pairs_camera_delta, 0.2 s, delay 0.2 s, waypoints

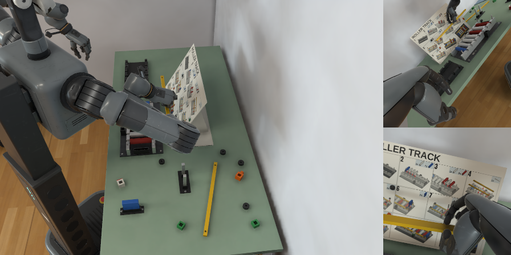R -110 -113 1486, 1 33 94, 100 8 -4, 2, tips 17 31 108, 25 55 110, 6 45 63, -14 43 56. L -542 -357 1684, 0 69 73, -98 -15 14, 14, tips 17 -25 124, 25 -67 125, 6 -44 75, -13 -41 66. Base. Camera 1932, 1 -69 -72

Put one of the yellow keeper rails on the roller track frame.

R: position x=-45 y=+29 z=+11 rotation rx=-0.1 ry=-0.4 rz=-0.1 grip=-2 thumb thumb_x=+1 thumb_y=+6 thumb_z=-3 index index_x=-1 index_y=-6 index_z=-4 middle middle_x=+0 middle_y=+0 middle_z=+0 ring ring_x=+0 ring_y=-1 ring_z=+1 | L: position x=+0 y=+0 z=+0 grip=+1 thumb thumb_x=+0 thumb_y=+0 thumb_z=+0 index index_x=+0 index_y=+1 index_z=+0 middle middle_x=+0 middle_y=+0 middle_z=+0 ring ring_x=+0 ring_y=+0 ring_z=+0 | base forward=+0 left=+0 turn_left=+0.0
